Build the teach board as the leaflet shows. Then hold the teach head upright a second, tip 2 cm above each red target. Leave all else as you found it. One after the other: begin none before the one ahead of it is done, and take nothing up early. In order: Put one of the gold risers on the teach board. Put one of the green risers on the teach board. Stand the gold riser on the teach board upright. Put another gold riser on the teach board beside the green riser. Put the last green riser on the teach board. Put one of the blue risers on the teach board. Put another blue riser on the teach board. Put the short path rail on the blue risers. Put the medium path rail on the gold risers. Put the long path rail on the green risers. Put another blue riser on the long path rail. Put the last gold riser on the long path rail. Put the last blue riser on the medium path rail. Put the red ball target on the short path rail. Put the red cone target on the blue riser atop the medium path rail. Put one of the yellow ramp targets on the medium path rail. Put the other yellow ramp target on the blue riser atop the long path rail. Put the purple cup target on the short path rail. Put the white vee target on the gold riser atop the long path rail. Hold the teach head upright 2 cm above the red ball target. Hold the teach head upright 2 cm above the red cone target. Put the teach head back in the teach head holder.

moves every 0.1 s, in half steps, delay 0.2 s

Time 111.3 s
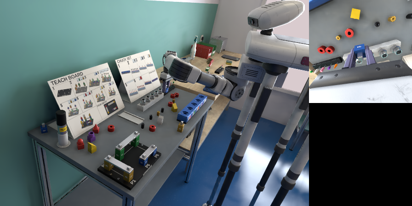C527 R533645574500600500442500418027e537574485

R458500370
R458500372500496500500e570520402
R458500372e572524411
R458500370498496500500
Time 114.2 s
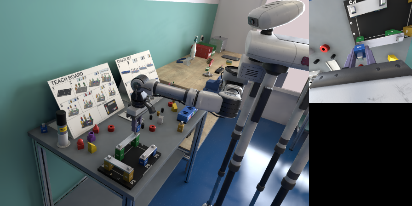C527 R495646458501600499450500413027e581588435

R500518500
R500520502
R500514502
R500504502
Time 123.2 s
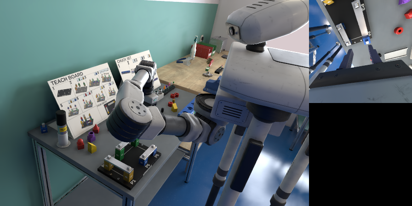C527 R502628456500600499422500563046e492572365

R591518601500556500500e435528660
R596526596502556498500
R602534589502556498500
R608544580502556500500
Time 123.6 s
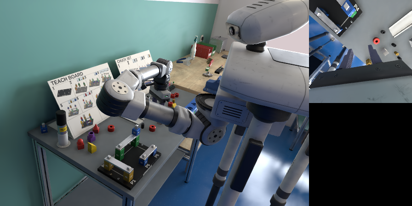C527 R519631477500600499453501588046e478573394

R611550575500554500500
R612556571500552500500
R607558564502550498500
R587560551502540498500
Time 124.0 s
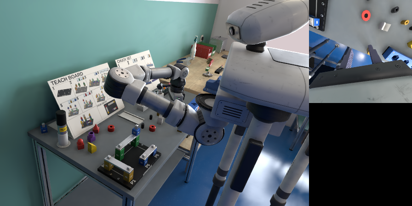C527 R538638492500600499485501599046e476575427

R562554538502528498500
R530536521502514500500
R510514508
hold
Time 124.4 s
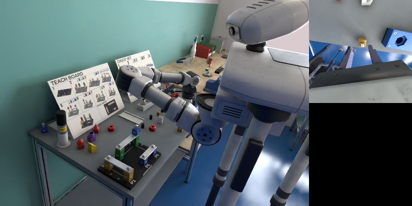C527 R556650502500600500514501599046e482579453

R500500500500500498500
hold
hold
hold
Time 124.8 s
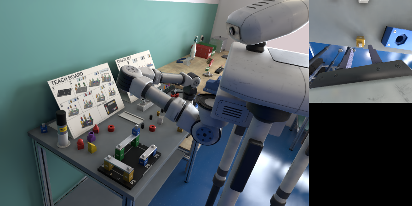C527 R557652503500600500516500599046e483580454

R498506500500514500500
R496514501500530500500
R493530503500538502500
R493544503500536502500
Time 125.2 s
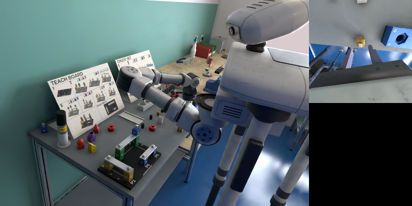C527 R557653503500600500522500598046e482581454

R496558501500524500500
R498562502
R500552500
R502534500
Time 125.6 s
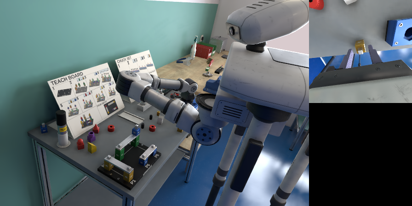C527 R556662504500600500542500591046e482586455

R500516500
hold
hold
hold
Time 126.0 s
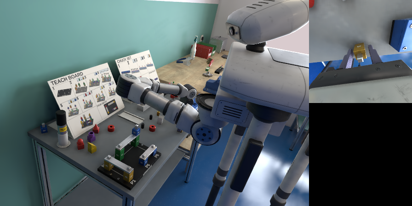C527 R556668504500600500542500591046e482590457

R500500500500500500460
R500500500500500500460
R500500500500500500460
R500500500500500500460
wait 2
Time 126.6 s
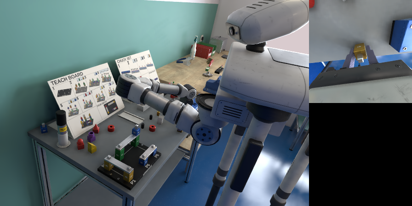C527 R556668504500600500542500591028e482590457

R500494500
R502464500
R502426500
R500392500
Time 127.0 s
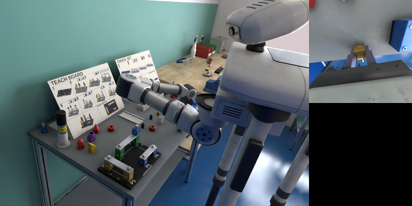C527 R556668504500600500542500591028e482590457

R495378497
R466388489
R431414479498502500500
R396448472e461504394
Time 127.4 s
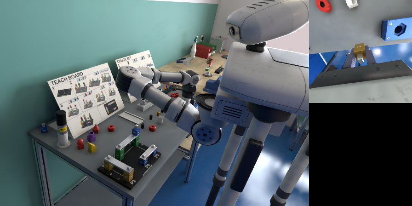C527 R555646503500600501542499591028e482580453

R376474466500502500500
R369488464500502502500
R369490462500504502500
R373488455
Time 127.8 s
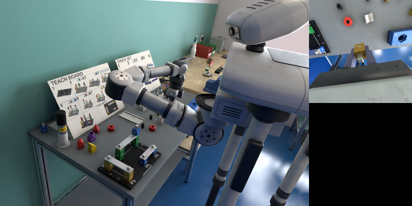C527 R534636497501600501543499590028e475579433

R375488445
R382488432500502502500
R390488421498504502500
R405488406498504500500
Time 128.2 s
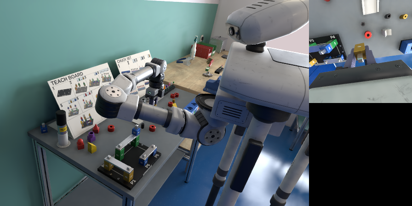C527 R509634487500600500545499589028e472584408

R420488395500504500500e543492366
R435488382e560480363
R449488375498502502500
R458490370498502500500e580494374
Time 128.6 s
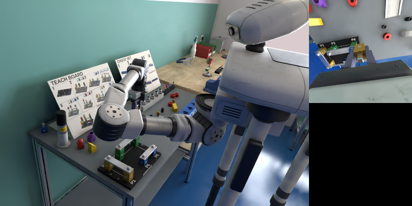C527 R490632468500600501547499588028e477587383

R463494374498504500500e588492382
R467516385e583512399
R475542405
R483560443
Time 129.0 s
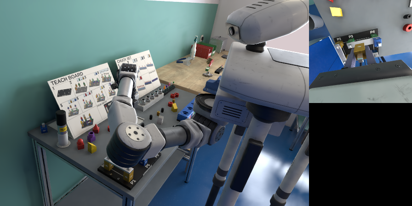C527 R482630442500600500549500587028e494585357

R492558480
R498536500
R500514502
hold
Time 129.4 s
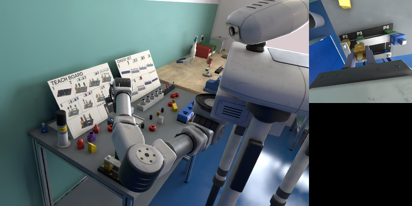C527 R479640432501600500549500587028e503593346

hold
hold
R502508498
R505514497500502500500
R505518497
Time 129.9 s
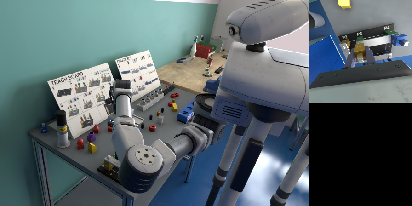C527 R479642432500600500549500587028e502594346

R502516500
R502516500
R500516500
R500516500
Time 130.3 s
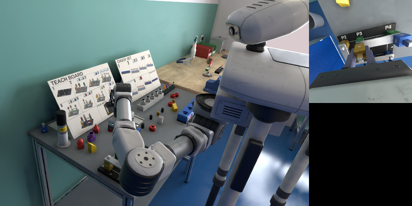C527 R480645432500600500550500587028e503595346

R500516500
R500510500
R500508500
R500508500500500500500
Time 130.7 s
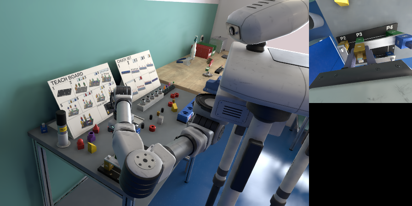C527 R480648432500600500550500587028e503597345

hold
hold
R500508500500500500518
hold
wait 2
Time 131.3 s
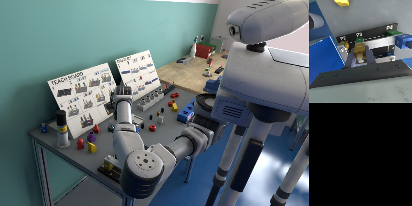C527 R480648432500600500550500587028e503597345

hold
hold
R500480500
R500446500
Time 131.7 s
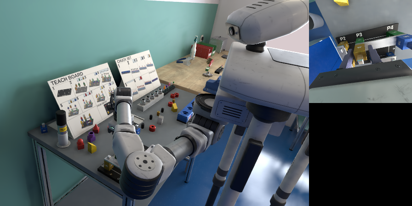C527 R480649432500600500550500587046e503598345

R486422507503490497500
R464420517506474491500
R442438524509460486500
R431462528512454484500
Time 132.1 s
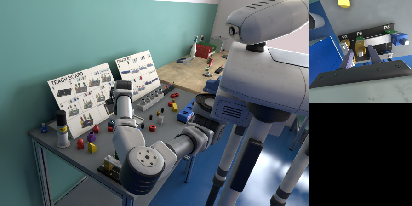C527 R479640432500600501548499588046e503593346

R426476529514452484500
R426482529514450484500
R426482531514450484500
R424484531514450484500
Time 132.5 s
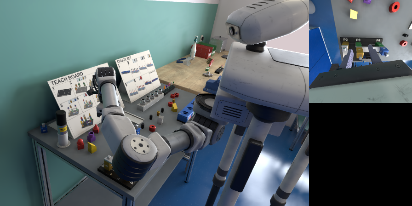C527 R466630437509599510519489597046e497590352

R424482531514450484500
R424482531512450484500
R426480531514452484500
R424482531514452484500
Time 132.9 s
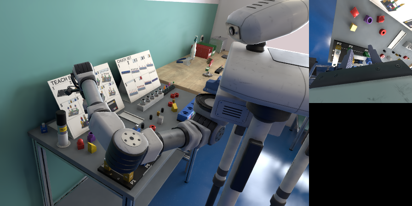C527 R453627443514597521487480597046e492590358

R424482531514450484500
R422482532514450484500
R422480530514450484500
R422480530512450484500
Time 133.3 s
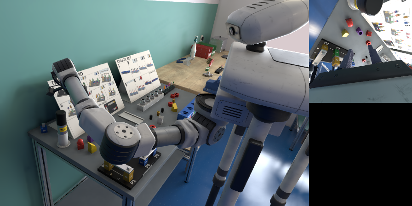C527 R435623450516592537448476582046e486590365

R422480530511450486500
R422480530513450486500
R420480530514450484500
R420480530514450484500
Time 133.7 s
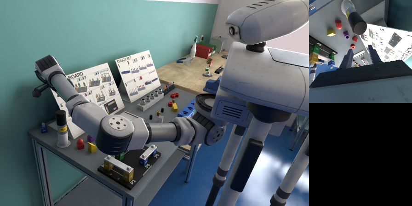C527 R419619456511587549421478557046e481590373

R420480530514450484500
R420482528513450486500
R418482528511450486500
R418480528512450484500
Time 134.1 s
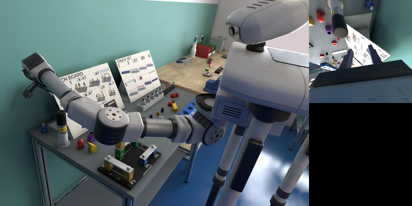C527 R405616461502582558406483528046e477589382

R420494528514452484500
R425520525513454486500
R441560518508464491500
R467598509503480497500
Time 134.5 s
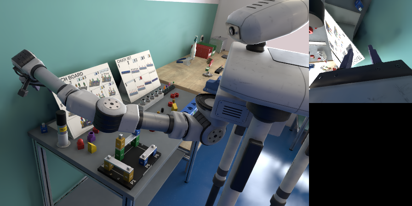C527 R389612466490577563400494493046e474588395

R489626504
R498634500
R500620500
R500592498e502538490
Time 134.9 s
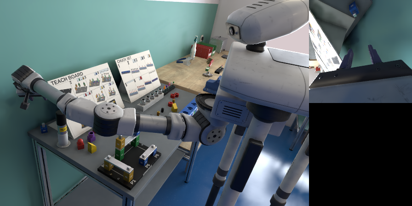C527 R379629469481574564404500472046e472597397

R500556500e500520498
R500524498e500508498
R500506500e500504500
R500500500e500500500
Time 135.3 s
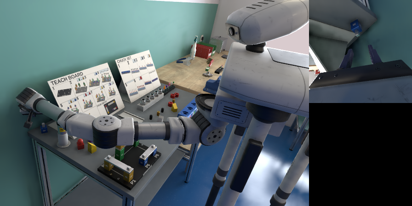C527 R379648470481574564404500472046e472606395

Re497502503
hold
hold
hold
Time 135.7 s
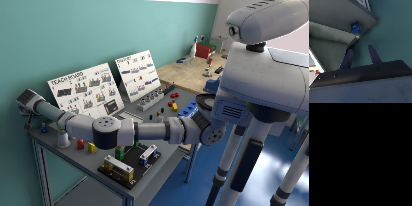C527 R379650469481574564404500472046e472606395

R506490493495490497500
R511480488489480494500
R516468481483472492500
R517468477481468492500
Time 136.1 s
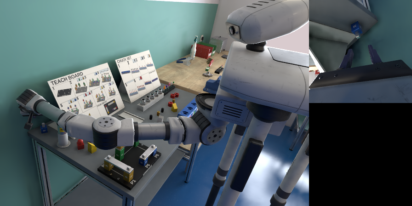C527 R379650469481574564404500472046e473606394

R514472481483472492500
R511480486487480495500
R508490493493490496500
hold
